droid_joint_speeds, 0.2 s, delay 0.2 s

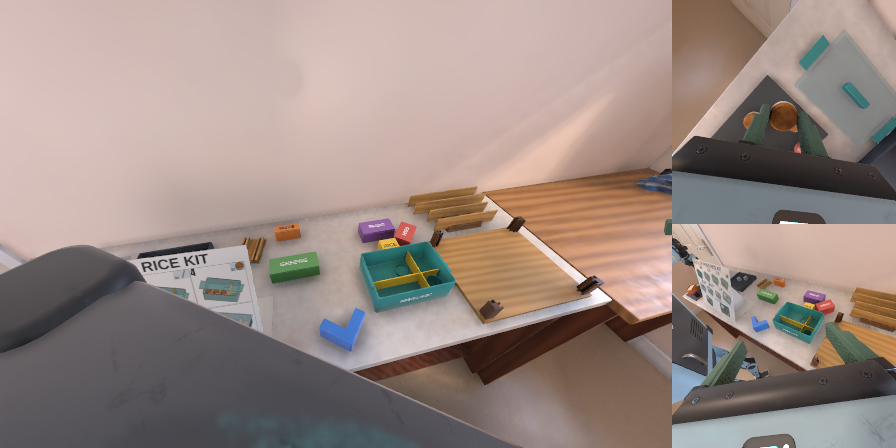R joints 47 72 -11 111 -53 76 -40, 391 -295 1244, 23 83 -50, 97 -26 0, 110. L joints 133 123 -100 55 -116 79 -4, -4 893 978, 12 25 -96, 90 -44 0, 38. Torso joints 514. Base. Camera 93 30 1445, 68 26 -68, 36 -93 0

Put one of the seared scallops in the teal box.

[0.00, 0.00, -0.01, 0.01, -0.01, -0.01, 0.01, 0.00, -0.03, 0.02, 0.02, 0.40, 0.00, 0.21, 0.32, 0.67, 0.003, 0.000, 0.000, 0.00]
